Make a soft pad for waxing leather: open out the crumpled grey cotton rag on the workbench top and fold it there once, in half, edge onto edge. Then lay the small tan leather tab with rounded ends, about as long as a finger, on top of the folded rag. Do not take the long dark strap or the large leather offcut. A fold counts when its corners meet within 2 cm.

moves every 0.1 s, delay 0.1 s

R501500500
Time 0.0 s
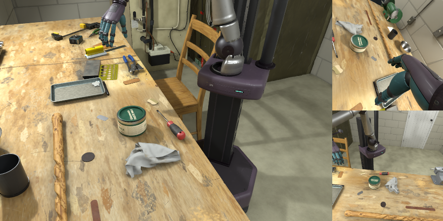C535 R450594511500600500459500409096t515488623i521606624m504606625r487607622l472604602e540517518

hold
Ri501500500r500489501l500498501
Ri502500500m501500500r500458494l502476507
Rm502500500r502436467l506446496
Rm502500500r503447447l507438468
Ri501500500r502475452l504460454
Rl502486464
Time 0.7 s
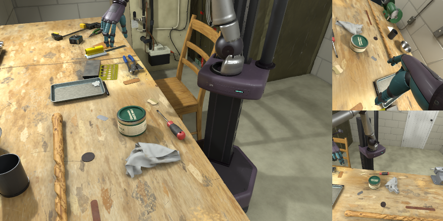C535 R450594511500600500459500409096t515488623i523606624m506606625r489544593l477552599e540517518

Rr500500493
Rt500501500i500499500m500499500r500500497l501501493
R503501490500501500500t500512501i500485501m500488500
R506504473500503500500
R509507452500505500500t500514501i500487500m500488500
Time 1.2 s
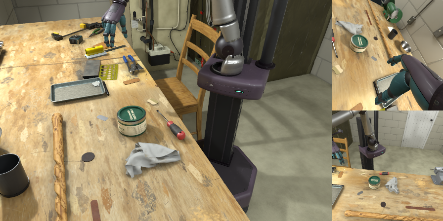C535 R450594511500600500459500409096t515490624i524602625m506604625r490540566l479539560e540517518

R513510434500507500500t500512500i500489500m500488500
R515513422500508500500t500513500i500488500m500488500
R517514416500509501500t500513500i500488500m500488500
R518515413500509501500t500512500i500488500m500488500
R518515412500509501500t500510500i500488500m500488500
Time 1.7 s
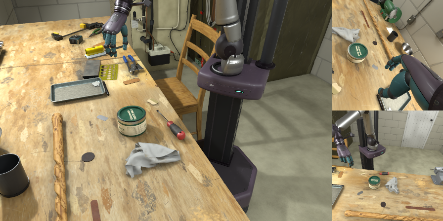C535 R455598487501600500451500413055t515511624i524580625m506583625r490540566l479539559e547515512

R518515411500509501500t500509500i500495500m500488500
R518515412499509501500t500508500i500495500m500495500
R518514411499509501500t500503500m500495500
R518514412499509501500t500503500
R518516411499509500500t500502499i500498499m500497499
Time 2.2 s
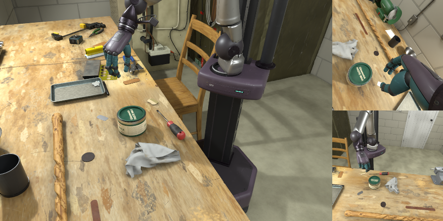C535 R462604454500600500441500419030t515524624i524569625m506570625r490540566l479539559e549514507

R517518412499509500500t501509498i500495499m500495498r500501498l500500498
R517522413499510501500t500503500i500498500m500498500r501500500l500499500
R516527414499510501500t500506499i500497500m500497500r500500499l500500499
R515532416499510501500t499496501i500503501m500503501r500500502l500500501
R514538418499509501500
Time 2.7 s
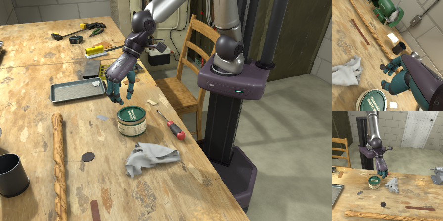C535 R468612421500600500432500427020t515530624i524565625m506565625r490540565l478539559e544517493

R512542422499509501500r500500501
R512545424500509501500i500501500
R510547435500508501500
R508549449500506501500
R505548468499504501500
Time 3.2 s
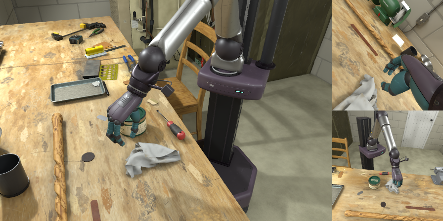C535 R473628391500600500424500436026t515526624i524567626m506568625r490540566l478539559e543529466

R503544484
R501534494
R501521499
hold
R500503501
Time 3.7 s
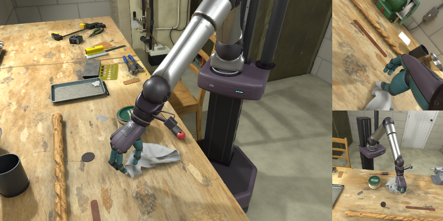C535 R475643383499600500421499438026t515526624i524567626m506568625r490540566l478539559e543538453

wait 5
R500499502
hold
hold
hold
R500500502
R500508506
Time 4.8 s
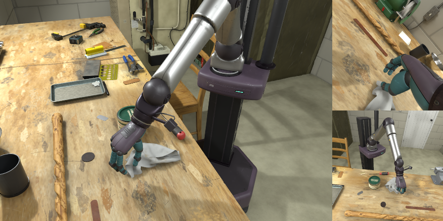C535 R475644383499600500421499438026t515526624i524567626m506568625r490540566l478539559e543538453

R500516510500501499500
R500522511
R500522509
R501520506
R501517503
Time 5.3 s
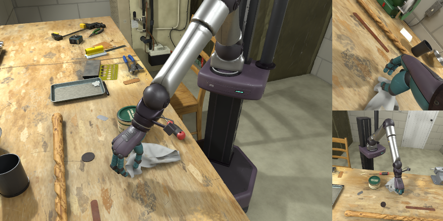C535 R474650386500600500421500439026t515526624i524567626m506568625r490540566l478539559e542540452

R501512502
hold
R500503501
hold
hold
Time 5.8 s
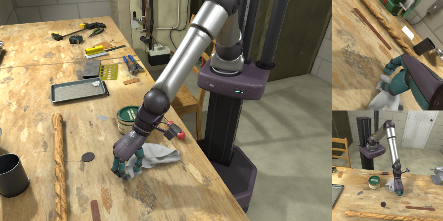C535 R475654386500600500421500439026t515526624i524567626m506568625r490540566l478539559e541542450

hold
Rt500505500i500495500m500495500
hold
Ri500494500m500495500
Rt500504500i500494500m500495500
Rt500504500i500494500m500495500
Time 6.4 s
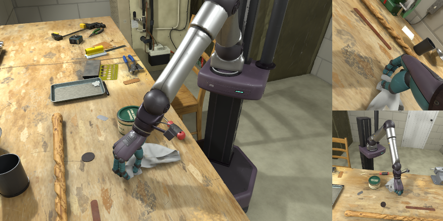C535 R475655386500600500421500439016t515531624i524562626m506563625r490540566l478539559e541542450

Ri500494500m500495500
Rt500504500i500494500m500495500
Rt500504500i500494500m500495500
Rt500504500i500494499m500495500
Rt500504500i500493499m500495500
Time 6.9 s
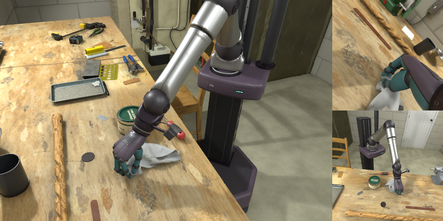C535 R475654386500600500421500439002t515537624i524553626m506555626r490540566l478539559e541542450

Rt500504500m500495500
Rt500505500m500494500
Rt500506500i499497499m500494499
Rt500508499
Rt501510497i498496499m500495497
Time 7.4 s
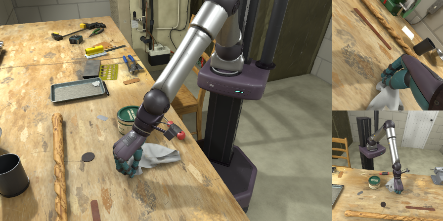C535 R475654386500600500421500439000t515538626i525549625m506550627r490540566l478539559e541542450

Rt502517494i497492497m499492495r500500497l501500498
Rt502522491i496489495m499489493
Ri497490496r500500497l501501497
Rr500500497
Rm497489494r500500497l501500498
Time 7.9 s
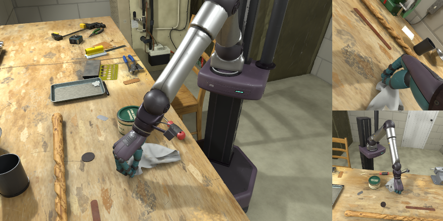C535 R475654386500600500421500439000t516539625i525549625m509550626r490540563l479540557e541542450

Rr500500497l500500498
Rr500500497l500500498
Rl500500498
Rr500501497l500501498
Rl500501498
Rl500501498
Rr500501499
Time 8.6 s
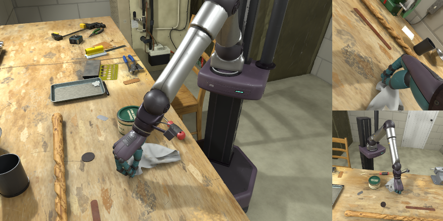C535 R475654386500600500421500439000t516538625i525548625m509550626r490541557l478541552e541542450

Rl500501499
Rr499501499
Rr499501499
Rr499501499
hold
Rr500501500
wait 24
R501486502
R502474504
R503461505
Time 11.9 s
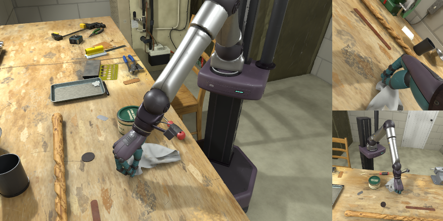C535 R475653386500600500421500439000t515539625i525548625m508550626r490543556l478542551e541542450

R504456507
R506448509
R507441512
R508434514
R508430516
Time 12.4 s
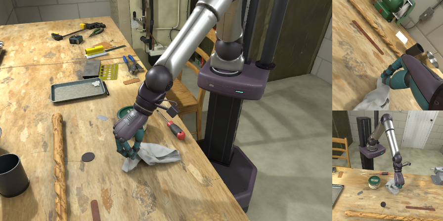C535 R477635389500600500421500439000t515539625i525548625m508550626r490543556l478542551e546533459

R507429515
R506428513
R504427511
R501427509
R498426507
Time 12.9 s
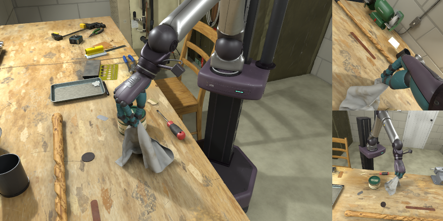C535 R479608394500600500421500439000t515539625i525548625m508550626r490543556l478542551e552522473

R496427505500499500500
R495428503
R494431502
R494440502
R495452502
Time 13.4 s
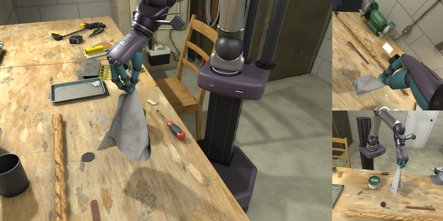C535 R477581395500600500421499438000t515539625i525548625m508550626r490543556l478542551e554519481

R498469502
R499483502
hold
hold
hold
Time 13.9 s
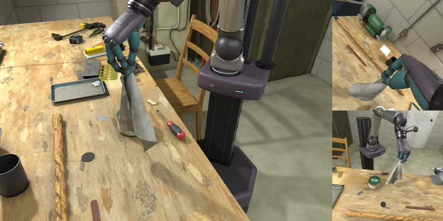C535 R476571395500600500421500438000t515539625i525548625m508550626r490543556l478542551e554518482

hold
hold
hold
hold
hold
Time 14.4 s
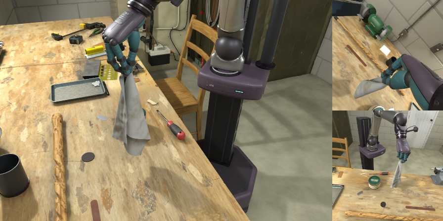C535 R476571395500600500421500438000t515539625i525548625m508550626r490543556l478542551e554518482

hold
hold
hold
hold
hold
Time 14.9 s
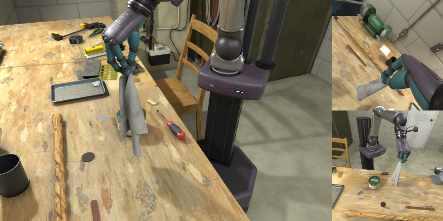C535 R476571395500600500421500438000t515539625i525548625m508550626r490543556l478542551e554518482

hold
hold
hold
hold
hold
